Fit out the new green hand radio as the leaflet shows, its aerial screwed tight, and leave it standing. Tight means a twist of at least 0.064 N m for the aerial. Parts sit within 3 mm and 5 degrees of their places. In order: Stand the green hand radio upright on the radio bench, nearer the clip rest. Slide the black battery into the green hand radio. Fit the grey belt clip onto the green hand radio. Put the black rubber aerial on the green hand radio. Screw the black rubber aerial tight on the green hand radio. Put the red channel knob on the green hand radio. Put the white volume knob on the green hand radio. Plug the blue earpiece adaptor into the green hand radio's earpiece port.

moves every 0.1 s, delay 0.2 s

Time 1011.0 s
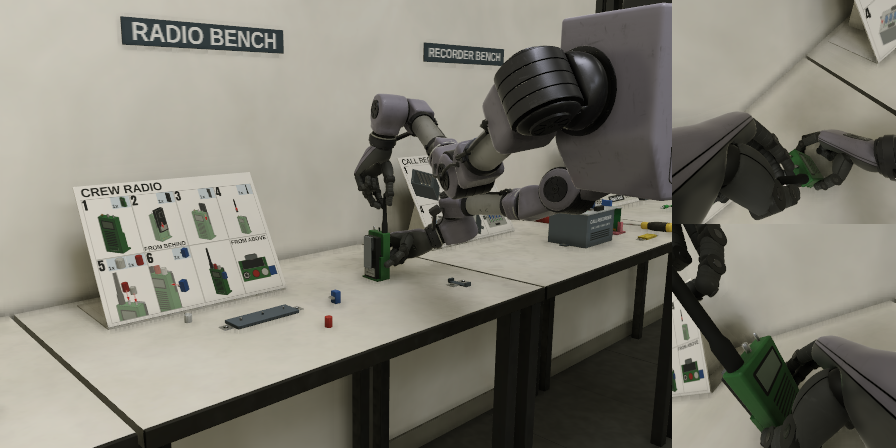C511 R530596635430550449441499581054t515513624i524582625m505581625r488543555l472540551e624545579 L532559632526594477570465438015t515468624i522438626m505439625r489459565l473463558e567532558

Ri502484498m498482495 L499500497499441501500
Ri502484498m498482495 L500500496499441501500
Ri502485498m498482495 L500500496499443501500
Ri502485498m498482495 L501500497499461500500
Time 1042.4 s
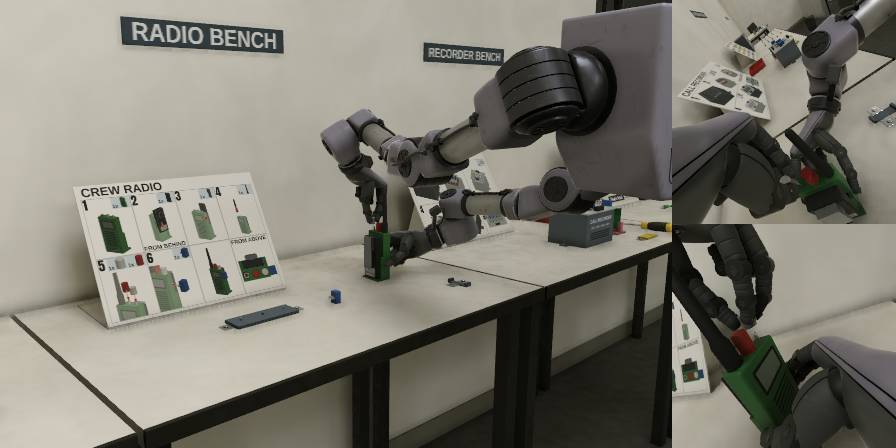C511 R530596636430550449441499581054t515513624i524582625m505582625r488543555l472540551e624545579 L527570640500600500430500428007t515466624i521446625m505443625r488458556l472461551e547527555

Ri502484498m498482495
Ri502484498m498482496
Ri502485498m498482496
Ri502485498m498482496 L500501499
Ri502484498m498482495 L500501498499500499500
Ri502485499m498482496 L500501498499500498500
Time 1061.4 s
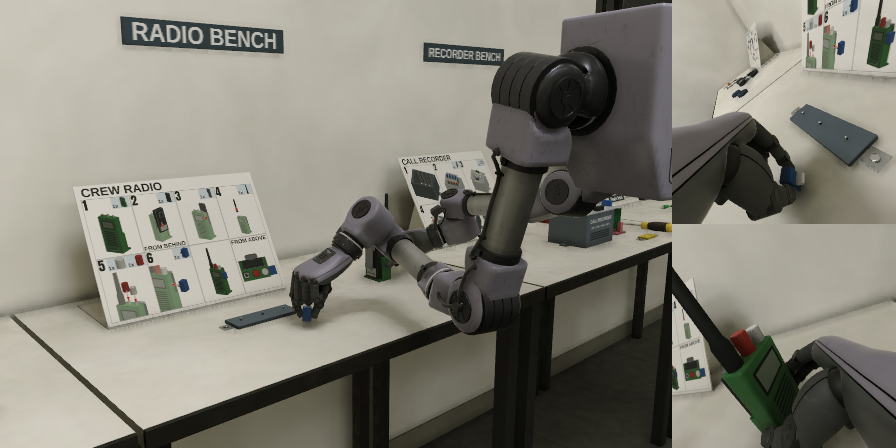C511 R532595634431550447439499579054t514513624i524582625m505582625r488543555l472540551e625549577 L489598552486599501587512547003t512466624i521442625m505456565r488459557l473462553e562579500

R520503491500491500500t504534492i502485498m498482495 L495472535495530497500
R511506495500495501500t505534492i502485498m498482495 L494480545493537496500
R504505499i502485498m498482495 L495485551494541496500
R501502500499499500500i502485498m498482495 L498487556495542496500
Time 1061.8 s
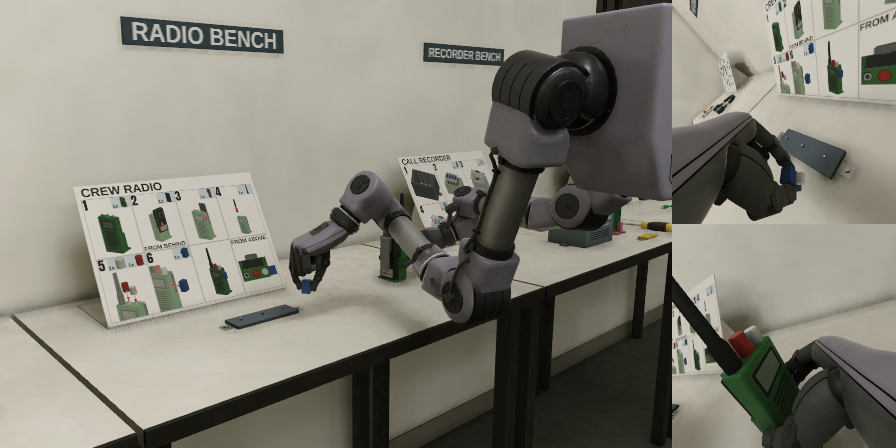C511 R540596630438551440430499572054t514513624i524582625m505582625r488543555l472540551e629554575 L487587564490600499599510511003t512467624i521442625m505455563r488458556l472461551e559577508

Ri502484498m498482495 L503489558497541497500t510473489m500500499r500499499l500499499
Ri502484498m498482495 L507490561498542497500
Ri502485499m498482496 L512490561500541496500
Ri502484499m498482496 L516489564501541496500
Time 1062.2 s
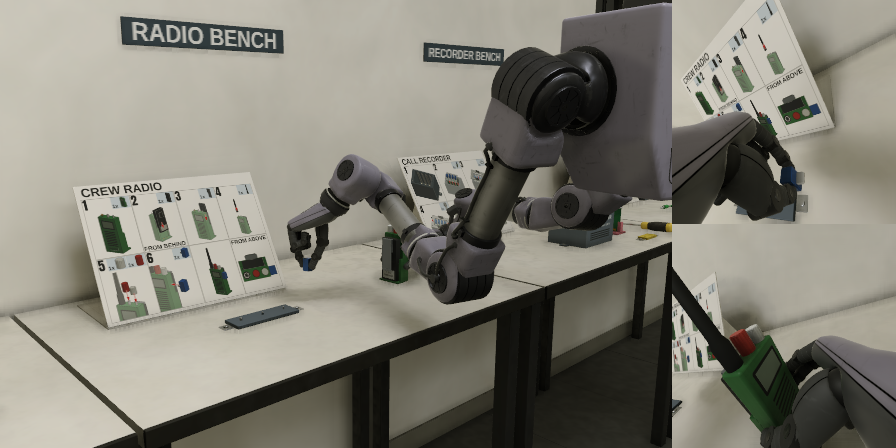C511 R540596630438550440430499571054t515513624i524582625m505582625r488543555l472540551e629553576 L488582588494600497588504453004t513467624i521442625m505455563r488457556l472460551e555571519

Ri502484498m498482495 L521489564502542495500
Ri502484498m498482495 L526490562503542495500
Ri502484498m498482496 L531490558504541495500
Ri502485498m498482496 L537490553504541495500
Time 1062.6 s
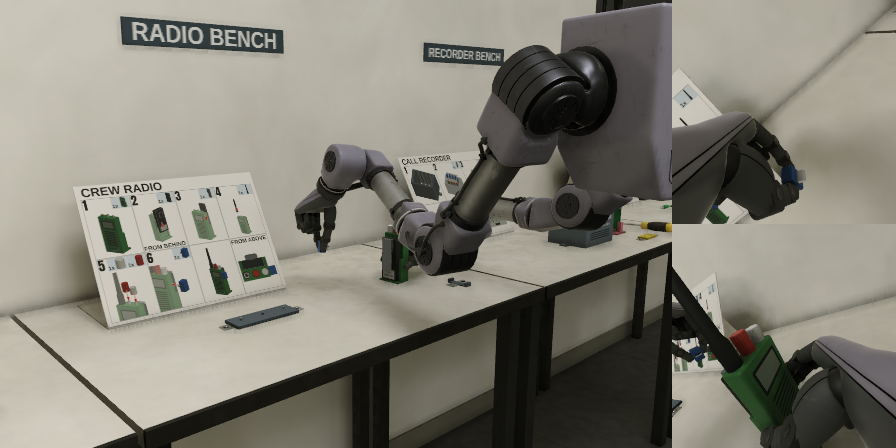C511 R540596630438550440430499571054t515513624i524582626m505581625r488543555l472540551e629554576 L496578614499600499547500412004t515467624i521442625m505455563r488457555l472460550e551561532

Ri502485498m498482496 L541491547504542495500
Ri502485498m498482495 L543492539504541495500
Ri502485498m498482495 L544496530503540496500
Ri502484498m498482495 L545500524503539498500
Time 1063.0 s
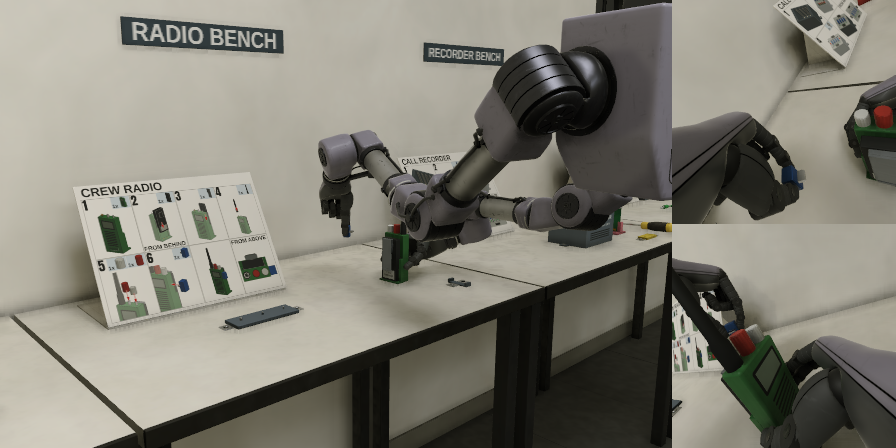C511 R540596630438550440430499571054t515513624i524582625m505582625r488543555l472540551e629554576 L512574633506600502491503400004t515467624i521442625m505455563r488457555l472460550e548547544

Ri502485498m498482496 L536511516502530499500
Ri502485498m498482496 L526520509501520500500
Ri502485498m498482496 L516523505500510500500
Ri502485498m498482495 L509519504
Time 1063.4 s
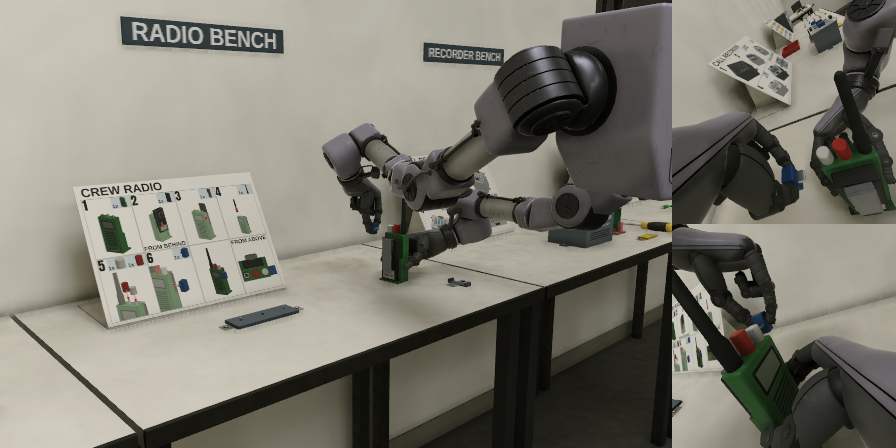C511 R540596630438550440430499571054t515513624i524582625m505582625r488543555l472540551e629554576 L527577641508600501449505414004t515467624i521442625m505455563r488457555l472460550e548537551

Ri502484498m498482495 L503511502
Ri502484498m498482495
Ri502485498m498482495
Ri502485498m498482495
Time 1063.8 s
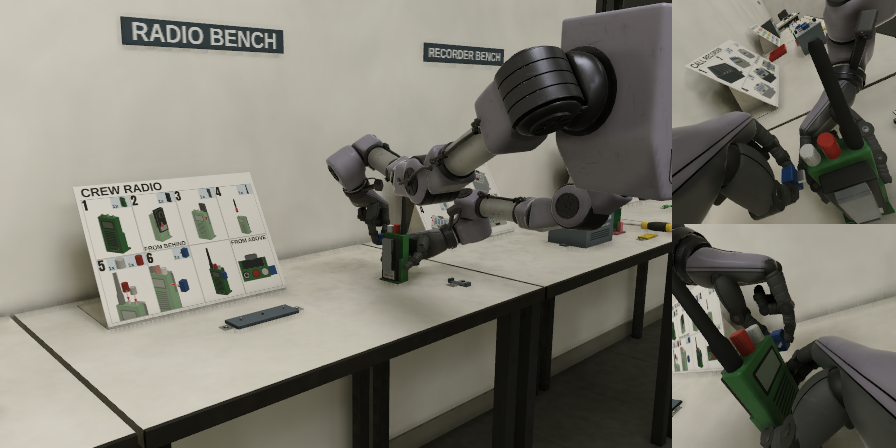C511 R540596630438550440430499571054t515513624i524582625m505582625r488543555l472540551e629553576 L529583642508600501447505416004t515467624i521442625m505455563r488457555l472460550e549536552

Ri502485499m498482496
R500502500i502485499m498482496
Ri502484498m498482495
R500503500i502484498m498482496
Ri502485498m498482496
Ri502485498m498483496
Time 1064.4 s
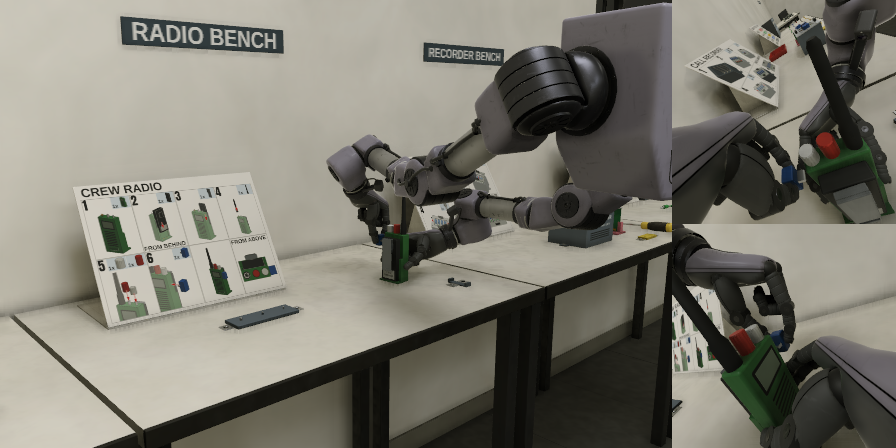C511 R540597631438550439430499571054t516513624i524582625m505581625r488543555l472540551e629553577 L529583642508600501447505416004t515467624i521442625m505455563r488457555l472460550e549536552

Ri502485498m498483496
Ri502485498m498482496
Ri502485498m498482496
Ri502485498m498483496
R500503499i502485499m498483496 L501501499501499499500
Ri502485499m498483496 L501501498501498498500
Ri502485498m498483496 L501502497500498498500
Rt502534492i502484498m498482496 L501501497500498499500
